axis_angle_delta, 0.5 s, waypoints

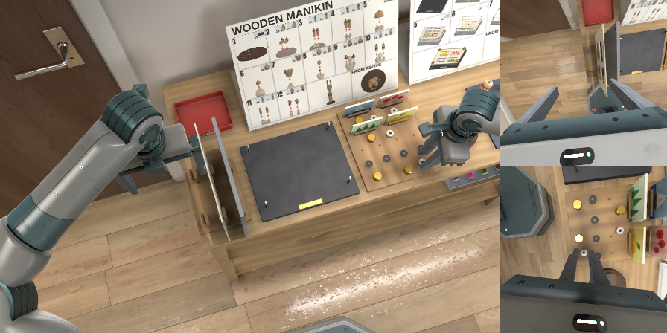R 552 -349 48, 3 13 -99, 97 -25 0, 26. L 592 248 300, 0 1 -100, 1 -100 -1, 128. Base. Camera 218 136 1233, 35 -5 -94, -28 -96 -5

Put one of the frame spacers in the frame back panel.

right position: 0.0 0.0 -2.0; rotation: -0.24 -0.97 -0.08 0.2
left position: 0.0 0.0 0.0
base: 0.0 0.0 0.0
